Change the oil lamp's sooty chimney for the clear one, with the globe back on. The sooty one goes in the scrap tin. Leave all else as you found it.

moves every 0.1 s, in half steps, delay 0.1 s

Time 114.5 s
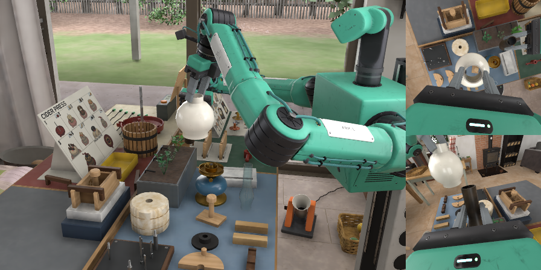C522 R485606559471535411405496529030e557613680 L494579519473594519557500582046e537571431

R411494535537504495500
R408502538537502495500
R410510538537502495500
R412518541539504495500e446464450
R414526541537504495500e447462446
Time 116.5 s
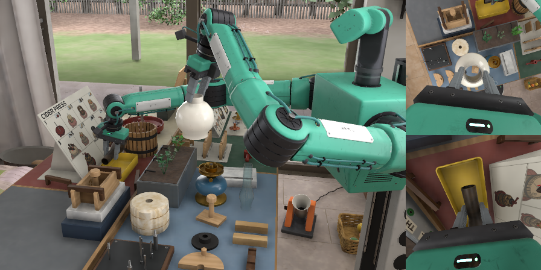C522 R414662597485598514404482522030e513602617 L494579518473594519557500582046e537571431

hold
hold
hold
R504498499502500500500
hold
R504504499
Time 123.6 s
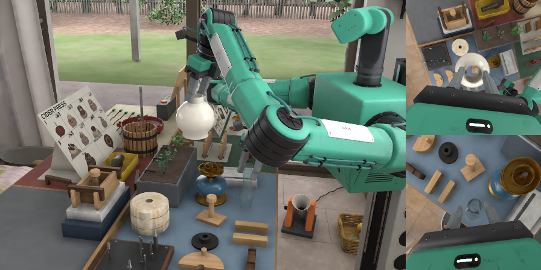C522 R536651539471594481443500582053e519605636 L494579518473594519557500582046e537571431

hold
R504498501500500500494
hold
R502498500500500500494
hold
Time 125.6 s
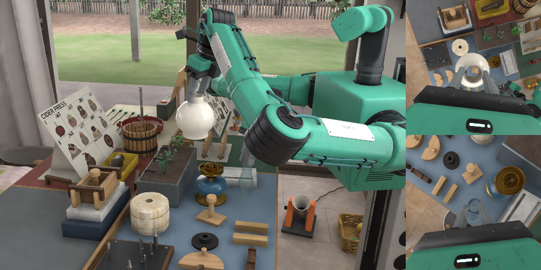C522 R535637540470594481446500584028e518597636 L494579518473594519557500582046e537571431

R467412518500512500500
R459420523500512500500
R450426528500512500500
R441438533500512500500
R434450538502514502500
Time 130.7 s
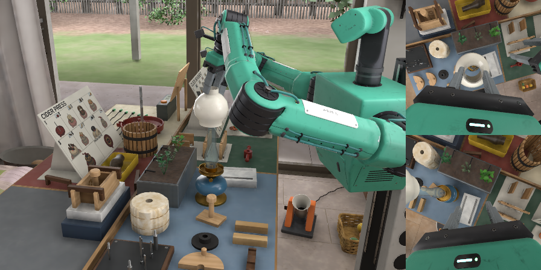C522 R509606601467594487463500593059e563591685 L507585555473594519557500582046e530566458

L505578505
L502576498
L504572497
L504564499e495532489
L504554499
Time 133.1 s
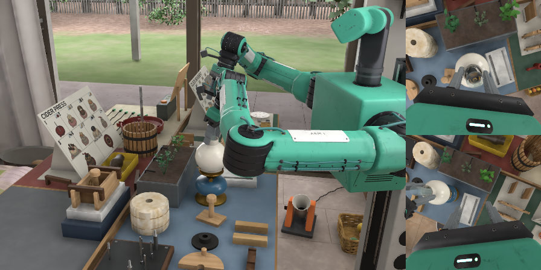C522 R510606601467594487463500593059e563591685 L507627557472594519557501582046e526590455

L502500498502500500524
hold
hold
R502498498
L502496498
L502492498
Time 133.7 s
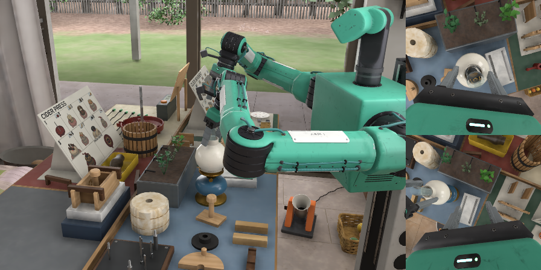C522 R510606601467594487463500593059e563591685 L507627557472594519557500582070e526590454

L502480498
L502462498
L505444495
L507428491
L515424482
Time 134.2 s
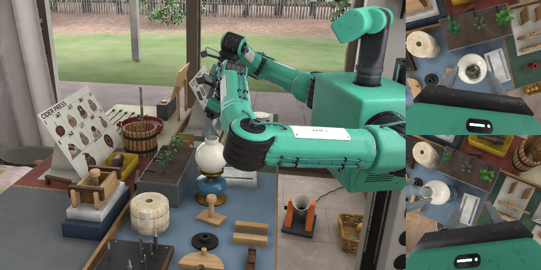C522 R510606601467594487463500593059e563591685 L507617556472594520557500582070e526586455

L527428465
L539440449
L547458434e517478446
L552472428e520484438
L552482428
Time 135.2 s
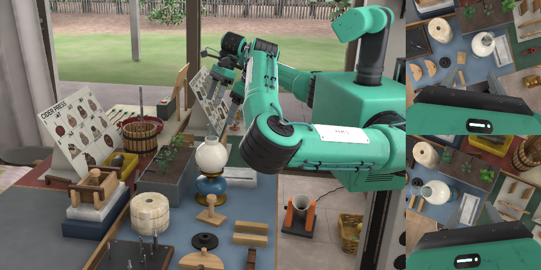C522 R510606601467594487463500593059e563591685 L525600532472594520557500582070e534577434

hold
hold
hold
hold
hold
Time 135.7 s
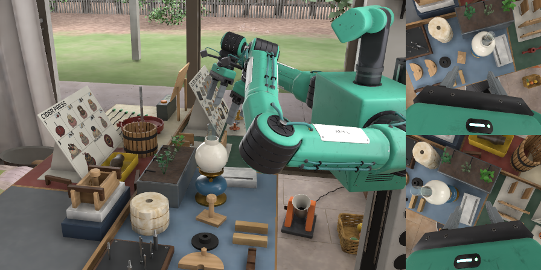C522 R510606601467594487463500593059e563591685 L525600532472594520557500582070e534577434

hold
hold
hold
hold
hold
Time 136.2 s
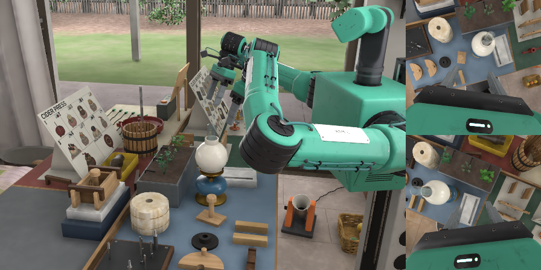C522 R510606601467594487463500593059e563591685 L525600532472594520557500582070e534577434

done
